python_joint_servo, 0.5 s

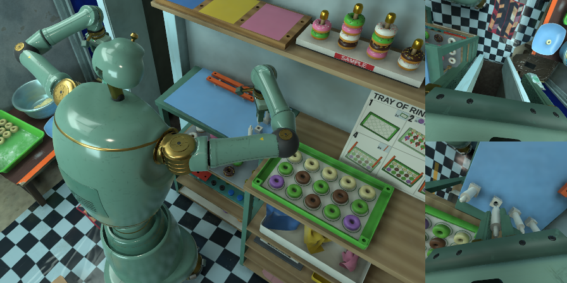R joints 105 56 -86 102 130 -116 134, 523 -294 96, 0 0 -100, 75 66 0, 17. L joints 141 84 -109 117 149 -131 80, 407 420 169, 0 0 -100, 1 100 0, 110. Torso joints 217. Base. Camera -355 -700 1105, 51 38 -77, 56 -83 -3
right.servo_j([1.830, 0.973, -1.503, 1.787, 2.274, -2.023, 2.343])
right.gripper.move(0.017)
left.servo_j([2.456, 1.470, -1.908, 2.036, 2.598, -2.282, 1.402])
left.gripper.move(0.110)
torso.move(0.217)
base.move(0.000, 0.000, 0.000)

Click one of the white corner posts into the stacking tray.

right.servo_j([1.837, 0.990, -1.503, 1.795, 2.284, -2.032, 2.340])
right.gripper.move(0.010)
left.servo_j([2.457, 1.470, -1.908, 2.037, 2.599, -2.283, 1.404])
